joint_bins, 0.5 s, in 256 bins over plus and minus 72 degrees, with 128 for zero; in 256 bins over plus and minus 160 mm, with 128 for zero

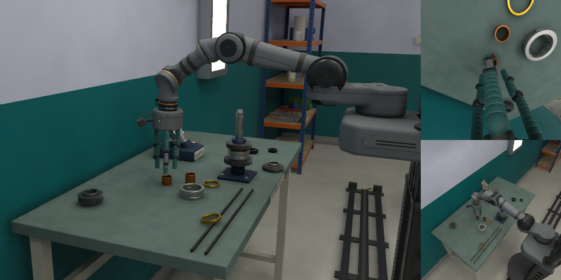R joints -17 17 70 56 -17 60 80, 715 45 65, 5 -1 -100, -99 10 -5, 53. Torso joints 804. Base. Camera 116 1285 516, 32 -91 -25, -94 -34 2

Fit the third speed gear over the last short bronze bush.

130 126 129 124 126 134 126 105 128 128 128 128
